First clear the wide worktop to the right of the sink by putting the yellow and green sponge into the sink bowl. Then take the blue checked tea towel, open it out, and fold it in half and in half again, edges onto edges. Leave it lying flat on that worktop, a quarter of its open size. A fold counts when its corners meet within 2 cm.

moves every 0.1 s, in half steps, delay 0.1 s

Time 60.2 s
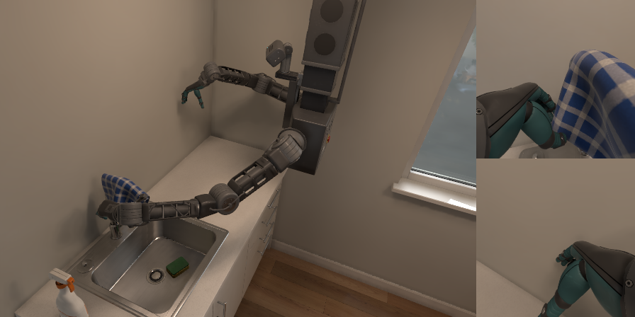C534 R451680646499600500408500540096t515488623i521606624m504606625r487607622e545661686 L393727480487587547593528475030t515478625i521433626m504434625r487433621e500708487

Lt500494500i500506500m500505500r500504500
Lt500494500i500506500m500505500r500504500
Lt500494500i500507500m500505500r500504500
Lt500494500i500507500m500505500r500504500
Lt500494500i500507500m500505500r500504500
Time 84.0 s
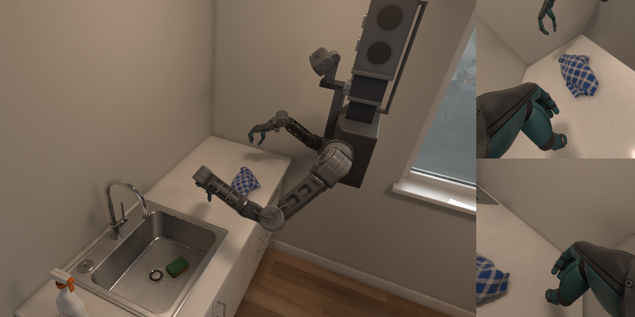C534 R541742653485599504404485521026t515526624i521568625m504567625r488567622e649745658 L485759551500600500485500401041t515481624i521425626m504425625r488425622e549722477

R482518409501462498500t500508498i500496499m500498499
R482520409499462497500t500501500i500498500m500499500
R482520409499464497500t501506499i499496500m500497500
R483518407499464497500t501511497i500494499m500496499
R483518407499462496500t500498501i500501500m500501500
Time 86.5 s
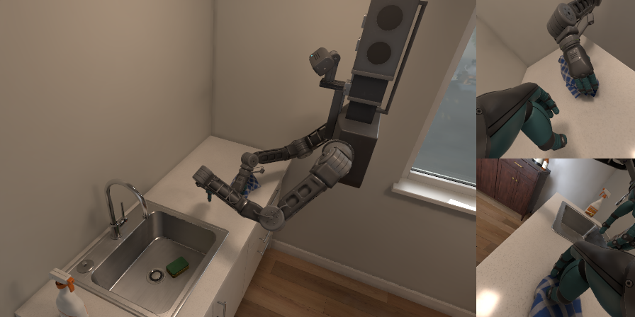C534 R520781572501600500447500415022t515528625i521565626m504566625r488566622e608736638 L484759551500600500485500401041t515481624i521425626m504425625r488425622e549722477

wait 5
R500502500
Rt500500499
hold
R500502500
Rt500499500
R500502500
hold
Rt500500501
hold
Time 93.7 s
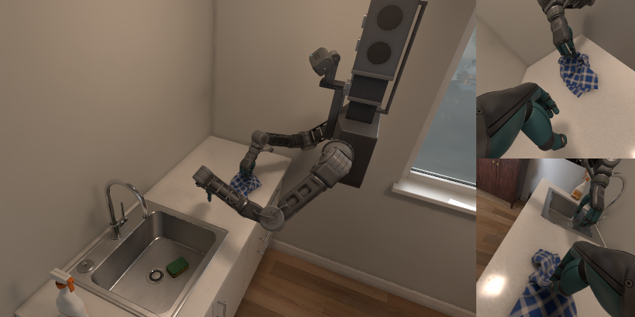C534 R532763601507599508431510428000t513538625i518551626m504551625r488547622e619734659 L485759551500600500485500401041t515481624i521426626m504425625r488425622e549722477

L572520539502492501500t500495500i500506500m500505500r500506500
L581522548504490499500t500496500i500504500m500505500r500504500
L590522553504490499500t500499500i500502500m500501500
L592524554504490499500t501491498i500506498m500502499
L591526551504490499500t500497499i500503499
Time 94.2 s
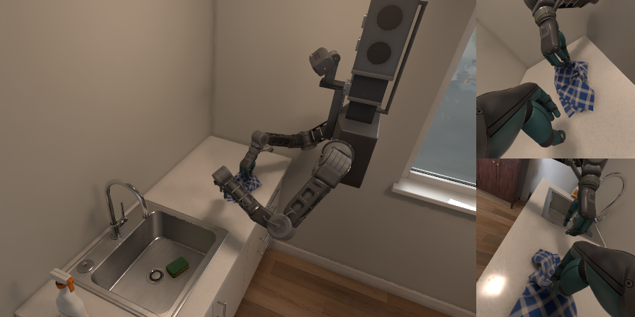C534 R532763601507599508431510428000t513538625i518551626m504551625r488547622e619734658 L505764563500600503493503400026t515474624i521434626m504432625r488434622e558728473

L585530550504490499500t501491498i500506499m500504499
L562544542t500501500i500499500m500500501
L539558531t500494499i500502500m500501500
L520558517t499505502i500496501m500500501
L508548507
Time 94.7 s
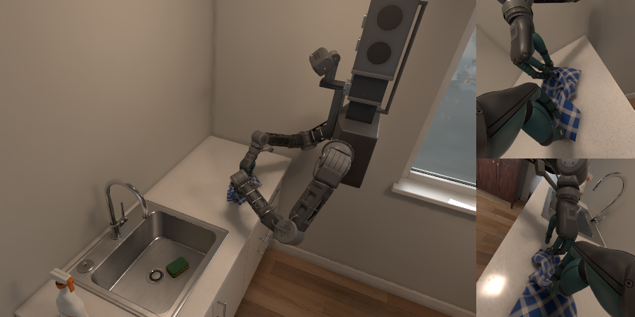C534 R532763601507599508431510428000t513538625i518551626m504551625r488547622e619734658 L523777574500600505499505400016t516467623i521438625m504434625r488434622e568736473

L501534503
L500526500
L500514500t500501500
hold
hold
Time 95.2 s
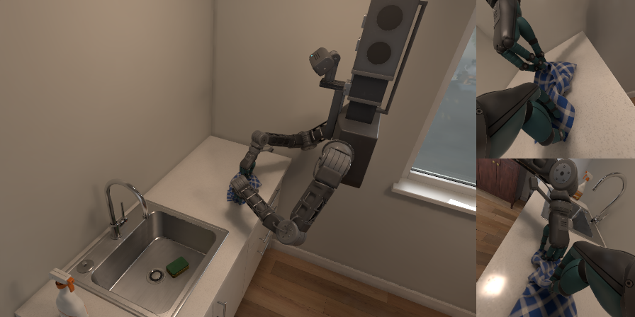C534 R532763601507599508431510428000t513538625i518551626m504551625r488547622e619734658 L523783575500600505499505400023t515472625i521435625m504434626r488434622e570737474

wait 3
L500502500
L500504500
L500504500
L500504500
L500504500
L500504500
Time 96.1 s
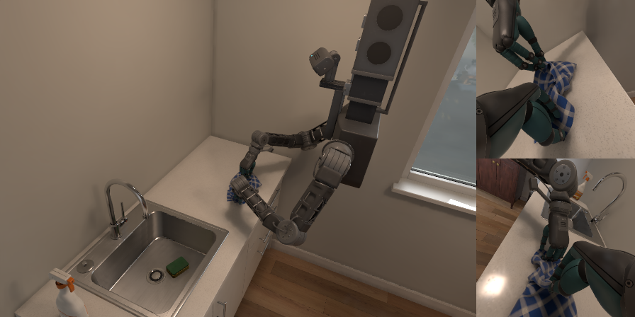C534 R532763601507599508431510428000t513538625i518551626m504551625r488547622e619734658 L523783575500600505499505400023t515472625i521435625m504434626r488434622e570737474

hold
hold
hold
L500502500
hold
L500504500
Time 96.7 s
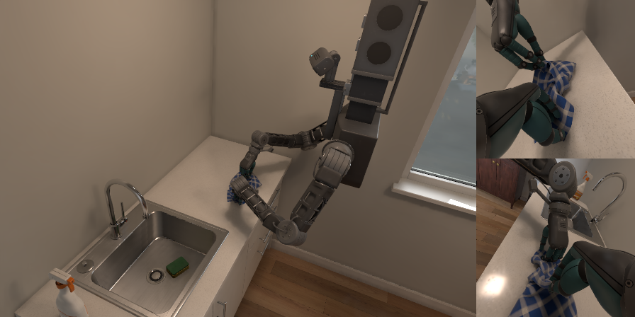C534 R532763601507599508431510428000t513538625i518551626m504551625r488547622e619734658 L523784575500600505499505400023t515472625i521435625m504434626r488434622e570737474

L499504502
L500504500
L500504500
hold
Lm499499500
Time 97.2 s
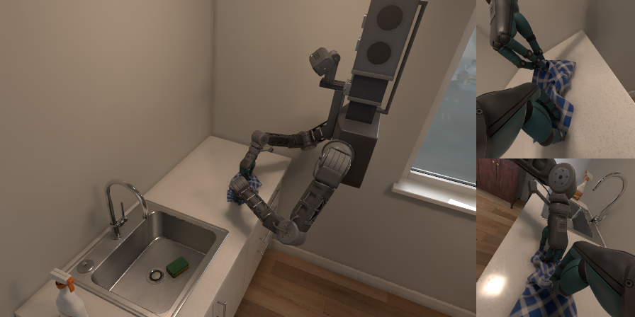C534 R532763601507599508431510428000t513538625i518551626m504551625r488547622e619734658 L523785575500600505499505400022t515472625i521435625m504435625r488434622e570738475

Li501499500
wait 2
L500502500
Lt500494500i500504500m500505500r500506500
hold
Li500504500m500505500r500506500
Lt500495500i500504500m500505500r500506500
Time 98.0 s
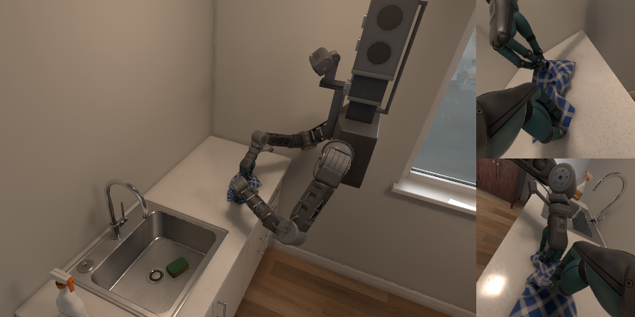C534 R532763601507599508431510428000t513538625i518551626m504551625r488547622e619734658 L523785575500600505499505400014t515467625i521438625m504439625r488440622e570738475

L500504500t500495500i500504500m500505500r500506500
Lt500495500i500504500m500505500r500506499
Lt500494500i500504500m500505500r500506499
L501502498t500493499i500504500m500506500r500505500
Lt500492499i500505500m501506499r500505500
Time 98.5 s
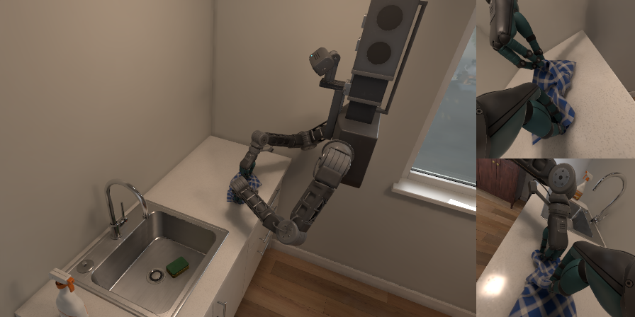C534 R532763601507599508431510428000t513538625i518551626m504551625r488547622e619734658 L523785575499600505499505400002t515461625i521444625m503444626r488449621e570738475

Lt500493499i500505500m501507499r500504500
Lt500495500i500505500m500506500
Lt500496500i499506499m500505500
Lt500497499i499503499m500501499
Lt501487496i499509497m500505498
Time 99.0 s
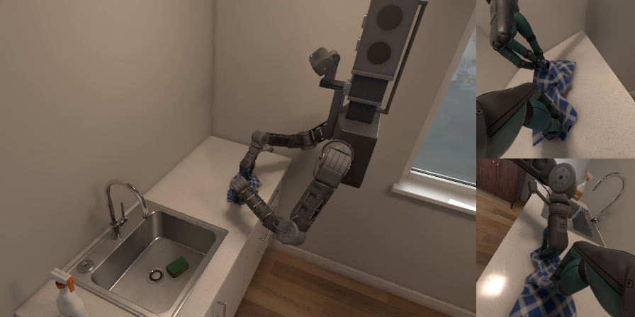C534 R532763601507599508431510428000t513538625i518551626m504551625r488547622e619734658 L523785575500600505499505400000t514458626i521449626m504451626r488453621e570738475

Lt503478492i499513495m501507497
Lt504474490i498515494m501508497
Lt504474490
Li499516494
hold
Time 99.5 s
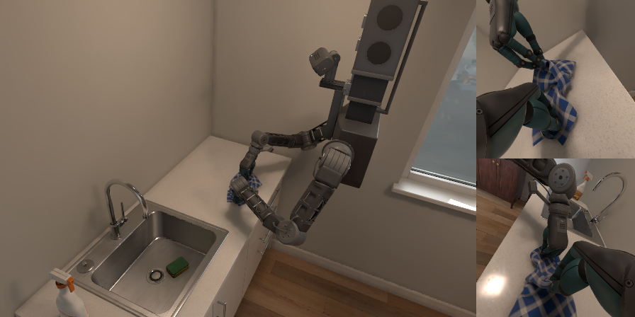C534 R532763601507599508431510428000t513538625i518551626m504551625r488547622e619734658 L523785575500600505499505400000t513457625i517449626m504454625r488453621e570738475

hold
hold
L502496501t504478491i503515494m500504497r500499500
L501490498502500501500t502496498i504505498m500494500r499491501
L499490497509498499500t502510500i503491500m500488501r500485501
L497494495515498498500t501520500i501487500m500485500r500481501
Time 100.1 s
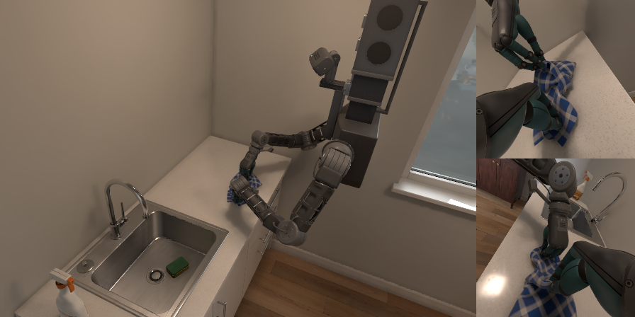C534 R532763601507599508431510428000t513538625i518551626m504551625r488547622e619734658 L523784575499600506499506400000t514456625i521447626m504450625r487448622e570737474

L499498496511500499500t501515500m500489501r501489499
Lt500509500i500493500m500491500r500495499
Lt500502499
hold
hold
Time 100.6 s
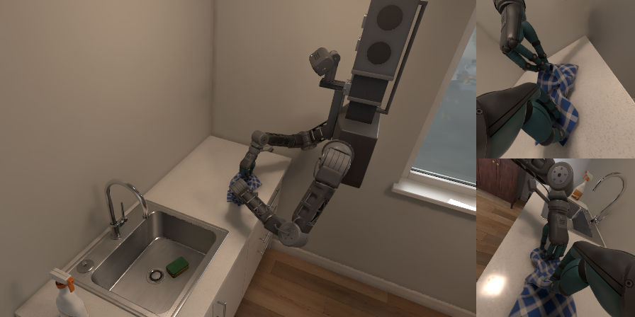C534 R532763601507599508431510428000t513538625i518551626m504551625r488547622e619734658 L522783574500599512499512401023t515472624i521434626m504434625r487433622e572737472

hold
L499504502
L499510502
L499512502
L500510500
L500508500i500499500
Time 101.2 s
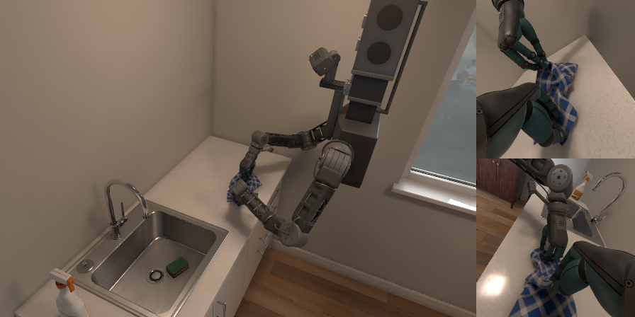C534 R532763601507599508431510428000t513538625i518551626m504551625r488547622e619734658 L522785575500599512499512401023t515472624i521434626m504434625r487433622e572738473

Lt500501501
L502506501
L502504501t500502501i500500499
hold
hold
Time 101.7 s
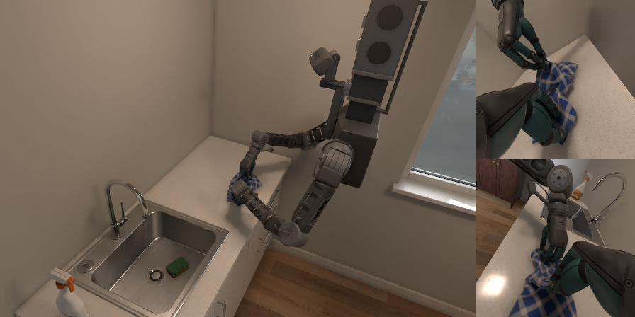C534 R532763601507599508431510428000t513538625i518551626m504551625r488547622e619734658 L522785575500599512499512401023t515472624i521434625m504434625r487433622e572738473

Lt500502501i500500501
Lt500503501
hold
Lt500503500
hold
L503506499496500499500
L502506501494500500500
L502504501494500500500
L502504501494500498500t500503501
hold
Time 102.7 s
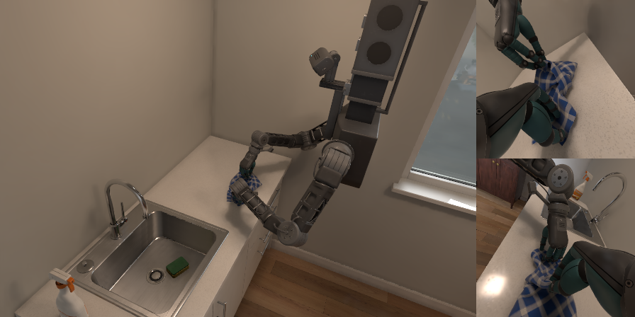C534 R532763601507599508431510428000t513538625i518551626m504551625r488547622e619734658 L522785575500600508499508400024t515473624i521434626m504434625r487433622e570738474

L501506498t500503500i500499499
hold
hold
hold
Lt500498500m500501500r500505500
Lt501492498i500503499m500503499
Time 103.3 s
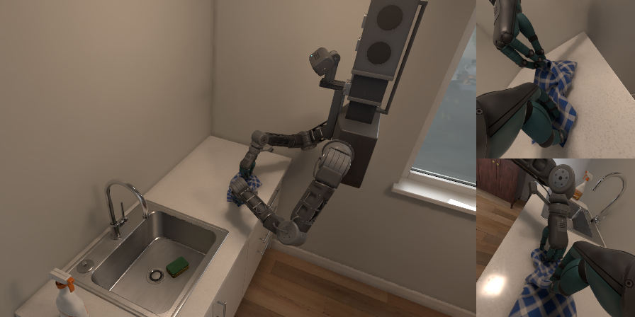C534 R532763601507599508431510428000t513538625i518551626m504551625r488547622e619734658 L522785575500600508499508400025t515473624i521433625m504434625r487433622e570738474

Lt501485496i500507498m500505498
Lt502481494i500510498m500506498
Lr500501500
Li500506499m500504500r500502500
Lt500496499i500504499m500504499r500503500
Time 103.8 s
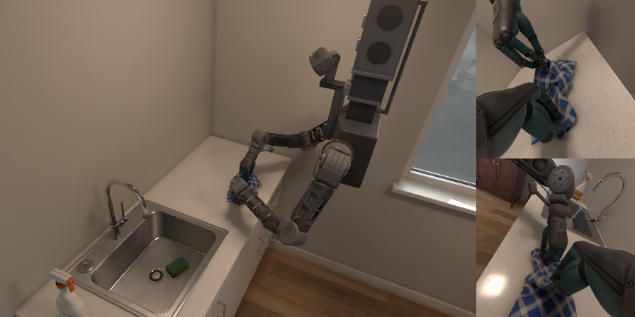C534 R532763601507599508431510428000t513538625i518551626m504551625r488547622e619734658 L522785575501600508499508400000t517454618i521443623m504439623r487439621e570738474

Lt500496500i500504499
Lt500495499i499505499m500504499r500503500
L500502500
Lt501494498i500506498m501504500r500503500
Li500507498m501504499
Lm500505499r500502500
Lt501493498m500505499r500502500
Lt501492497i499507497
Li499508498m501505499r500502500
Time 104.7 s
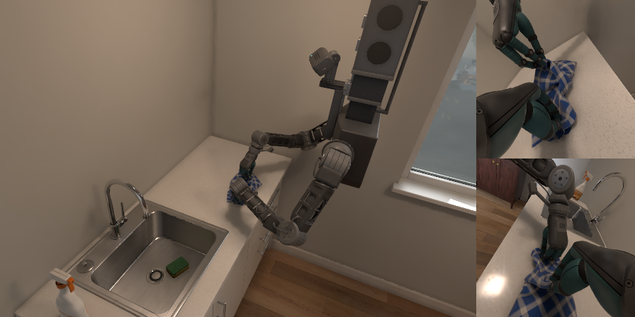C534 R532763601507599508431510428000t513538625i518551626m504551625r488547622e619734658 L522785575500600508499508400000t517453620i520444624m504444624r487446622e570738474

Lt501491496i500508497
L501502498
Li500509497m500505498r500501500
Lm500505498
hold
Lt501490496m500505498r500501500
hold
Lm500505498
Li499509496m500506498
Lt501490496
L500500500
L500492500r500501500
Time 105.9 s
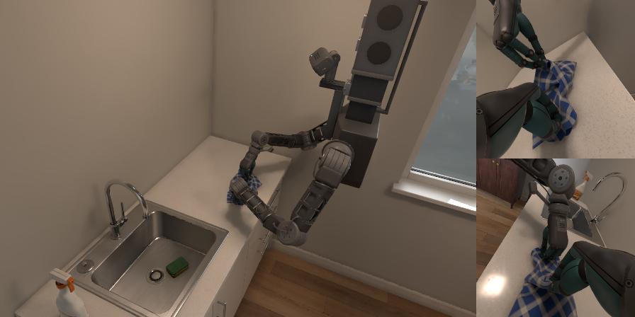C534 R532763601507599508431510428000t513538625i518551626m504551625r488547622e619734658 L522785575501600508499508400000t516453621i521445624m504446624r487448622e570738474

L500482500i499510496
L499474497t501490495
L497466497
L494456498t502490496
L494458498
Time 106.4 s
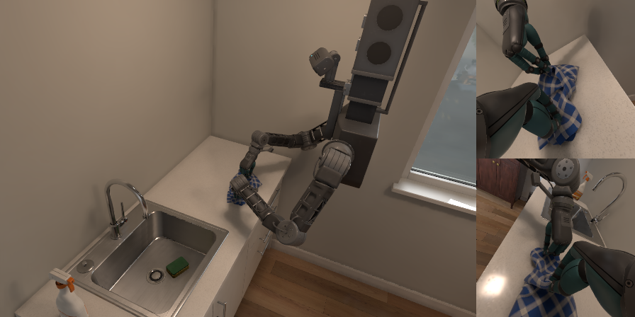C534 R532763601507599508431510428000t513538625i518551626m504551625r488547622e619734658 L522779574500600507499507400000t515452620i521444625m504449623r487449622e569737473

L496468499
L499480497
Li500511496
Lm500502499
Lt502490495
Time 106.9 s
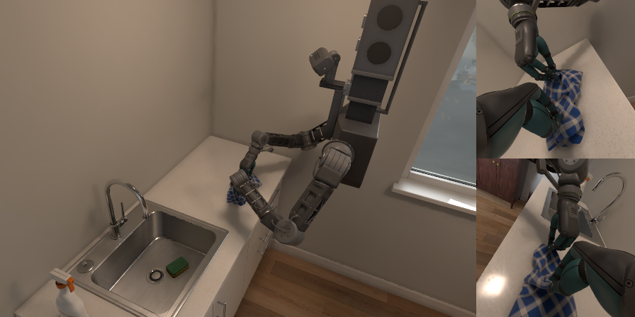C534 R532763601507599508431510428000t513538625i518551626m504551625r488547622e619734658 L521772574501600507499507400000t516452621i522444625m504449623r487449622e567735472

Lr500501500
hold
hold
hold
Re504510489
Re508524467
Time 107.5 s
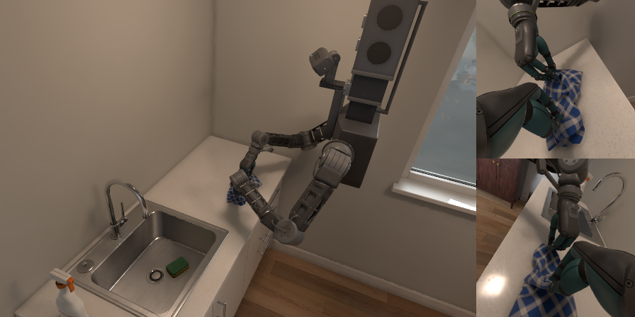C534 R532763602507599508431510428000t513538625i518551626m504551625r488547622e619735658 L521772574501600507499507400000t516452620i522444625m504449623r487450622e567735472

Re511534451
Re513534443
Re511526451
hold
hold
